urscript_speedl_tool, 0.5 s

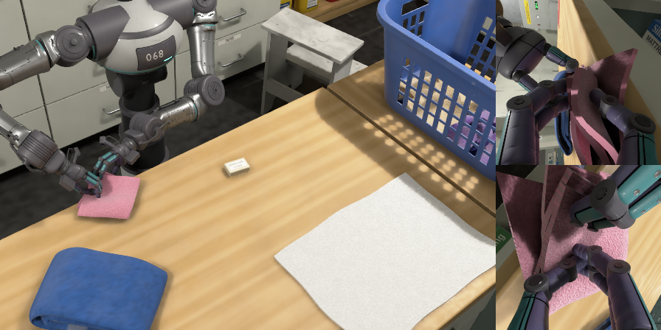R -280 1051 939, 62 79 3, 78 -62 4, 0, tips 0 1 94, 8 1 96, -8 0 95. L -281 1043 979, -54 19 -82, 10 98 16, 12, tips 0 14 94, 8 -10 95, -8 -7 94. Camera 1076, 4 71 70, 100 -5 0

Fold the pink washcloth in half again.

speedl(in_tool([0.000, 0.000, 0.000, 0.00, 0.00, 0.00]), a=5) # right
rq_move(255) # right
set_thumb([0.000, 0.000, 0.000]) # right
set_index([0.000, 0.000, 0.000]) # right
set_middle([0.000, 0.000, 0.000]) # right
speedl(in_tool([0.007, 0.007, -0.017, 0.00, 0.00, 0.00]), a=5) # left
rq_move(163) # left
set_thumb([0.000, 0.032, 0.010]) # left
set_index([0.000, -0.029, 0.006]) # left
set_middle([0.000, -0.030, 0.007]) # left
